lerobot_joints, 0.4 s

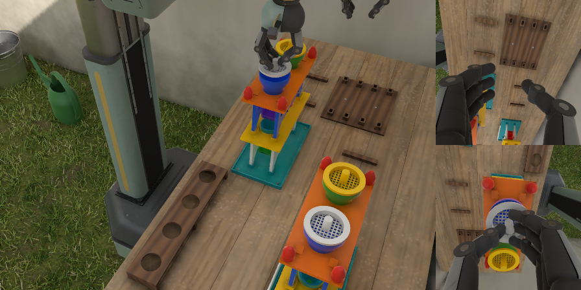R joints 127 24 -115 120 -66 27 -6, 428 -92 361, -4 -1 -100, -98 -17 4, 9, tips 0 -12 145, 23 9 145, 0 15 147, -23 6 145. L joints 126 36 -130 101 -69 24 -25, 546 255 334, -1 1 -100, 100 9 0, 40, tips 0 29 145, 23 -28 147, 0 -28 147, -23 -28 147. Torso joints 773. Base. Camera 679 -890 943, -31 62 -72, 90 44 -1
{"right_j1.pos": 127.1, "right_j2.pos": 24.5, "right_j3.pos": -114.6, "right_j4.pos": 120.3, "right_j5.pos": -66.4, "right_j6.pos": 26.9, "right_j7.pos": -6.3, "right_grip.pos": 7, "right_thumb_x.pos": 0.0, "right_thumb_y.pos": -12.1, "right_thumb_z.pos": 144.5, "right_index_x.pos": 23.0, "right_index_y.pos": 9.0, "right_index_z.pos": 145.3, "right_middle_x.pos": 0.0, "right_middle_y.pos": 15.0, "right_middle_z.pos": 146.6, "right_ring_x.pos": -23.0, "right_ring_y.pos": 6.4, "right_ring_z.pos": 144.7, "left_j1.pos": 125.7, "left_j2.pos": 36.1, "left_j3.pos": -130.1, "left_j4.pos": 101.0, "left_j5.pos": -68.5, "left_j6.pos": 24.2, "left_j7.pos": -25.5, "left_grip.pos": 32, "left_thumb_x.pos": 0.0, "left_thumb_y.pos": 29.2, "left_thumb_z.pos": 144.9, "left_index_x.pos": 23.0, "left_index_y.pos": -27.6, "left_index_z.pos": 146.9, "left_middle_x.pos": 0.0, "left_middle_y.pos": -28.3, "left_middle_z.pos": 146.7, "left_ring_x.pos": -23.0, "left_ring_y.pos": -27.8, "left_ring_z.pos": 146.7, "t1.pos": 772.8, "forward.pos": 0.0, "left.pos": 0.0, "turn_left.pos": 0.0}

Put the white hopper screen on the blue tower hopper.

{"right_j1.pos": 125.9, "right_j2.pos": 23.5, "right_j3.pos": -115.3, "right_j4.pos": 118.3, "right_j5.pos": -66.5, "right_j6.pos": 28.1, "right_j7.pos": -7.6, "right_grip.pos": 0, "right_thumb_x.pos": 0.0, "right_thumb_y.pos": -6.8, "right_thumb_z.pos": 142.4, "right_index_x.pos": 23.0, "right_index_y.pos": 8.9, "right_index_z.pos": 145.3, "right_middle_x.pos": 0.0, "right_middle_y.pos": 5.8, "right_middle_z.pos": 143.2, "right_ring_x.pos": -23.0, "right_ring_y.pos": 6.3, "right_ring_z.pos": 144.7, "left_j1.pos": 125.7, "left_j2.pos": 36.2, "left_j3.pos": -130.0, "left_j4.pos": 101.0, "left_j5.pos": -68.5, "left_j6.pos": 24.2, "left_j7.pos": -25.5, "left_grip.pos": 32, "left_thumb_x.pos": 0.0, "left_thumb_y.pos": 30.0, "left_thumb_z.pos": 144.7, "left_index_x.pos": 23.0, "left_index_y.pos": -27.9, "left_index_z.pos": 147.0, "left_middle_x.pos": 0.0, "left_middle_y.pos": -28.1, "left_middle_z.pos": 146.7, "left_ring_x.pos": -23.0, "left_ring_y.pos": -28.2, "left_ring_z.pos": 147.1, "t1.pos": 772.8, "forward.pos": 0.0, "left.pos": 0.0, "turn_left.pos": 0.0}
